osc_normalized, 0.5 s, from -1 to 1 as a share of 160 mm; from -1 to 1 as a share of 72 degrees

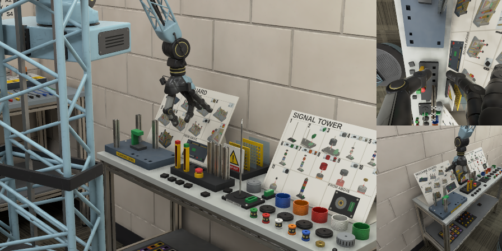R 764 53 193, 8 -4 -100, 93 -36 8, 32, tips 0 -29 176, 30 123 158, 0 26 178, -30 123 158. Camera -1179 -1018 802, 85 45 -28, 47 -88 0

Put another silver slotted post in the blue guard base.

[-0.330, -0.732, -0.034, 0.003, -0.013, 0.000, 0.57, 0.000, 0.000, 0.000, 0.000, 0.000, 0.000, 0.000, 0.000, 0.000, 0.000, 0.000, 0.000]
